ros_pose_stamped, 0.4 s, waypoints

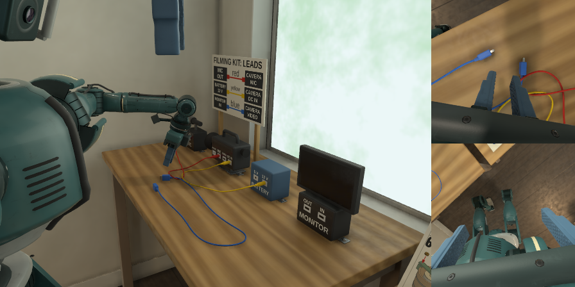R 321 -144 498, 0 0 -100, 0 -100 0, 110. L 242 570 95, -34 7 -94, 23 97 -1, 23. Base. Camera 346 -503 501, 5 95 -31, 100 -6 0
right_pose: {position: {x: 0.3215, y: -0.1437, z: 0.4982}, orientation: {x: -1.000, y: 0.000, z: -0.001, w: 0.001}}
right_gripper: {position: 0.1100}
left_pose: {position: {x: 0.2425, y: 0.5696, z: 0.0948}, orientation: {x: -0.112, y: -0.978, z: -0.017, w: 0.174}}
left_gripper: {position: 0.0226}
base: {forward: 0.0000, left: 0.0000, turn_left: 0.000}

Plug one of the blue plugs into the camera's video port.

right_pose: {position: {x: 0.3216, y: -0.1439, z: 0.4980}, orientation: {x: -1.000, y: 0.000, z: 0.000, w: 0.000}}
left_pose: {position: {x: 0.2291, y: 0.6178, z: 0.0700}, orientation: {x: -0.009, y: -0.984, z: -0.003, w: 0.176}}
base: {forward: 0.0000, left: 0.0001, turn_left: 0.000}
